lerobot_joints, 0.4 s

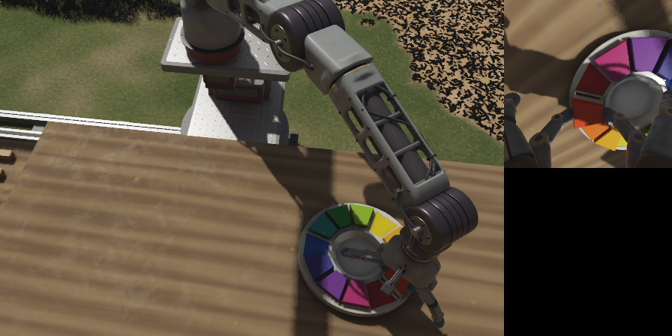R joints -36 70 38 0 73 161, 905 461 894, 0 0 -100, -57 -82 0, 126, tips 18 -98 131, 18 104 128, -18 29 147, -18 -29 147. Torso joints 430. Camera 1249 227 1716, -57 -7 -82, -12 99 0
{"j1.pos": -36.1, "j2.pos": 69.6, "j3.pos": 37.8, "j4.pos": 0.1, "j5.pos": 72.6, "j6.pos": 160.6, "grip.pos": 100, "thumb_x.pos": 18.4, "thumb_y.pos": -98.3, "thumb_z.pos": 130.9, "index_x.pos": 18.4, "index_y.pos": 103.8, "index_z.pos": 128.0, "middle_x.pos": -18.4, "middle_y.pos": 29.1, "middle_z.pos": 147.2, "ring_x.pos": -18.4, "ring_y.pos": -29.3, "ring_z.pos": 147.4, "t1.pos": 430.0}

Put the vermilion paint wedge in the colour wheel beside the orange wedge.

{"j1.pos": -36.1, "j2.pos": 70.2, "j3.pos": 38.1, "j4.pos": 0.1, "j5.pos": 71.7, "j6.pos": 160.6, "grip.pos": 100, "thumb_x.pos": 18.4, "thumb_y.pos": -97.8, "thumb_z.pos": 131.5, "index_x.pos": 18.4, "index_y.pos": 104.1, "index_z.pos": 127.7, "middle_x.pos": -18.4, "middle_y.pos": 14.3, "middle_z.pos": 143.3, "ring_x.pos": -18.4, "ring_y.pos": -14.7, "ring_z.pos": 143.7, "t1.pos": 430.0}
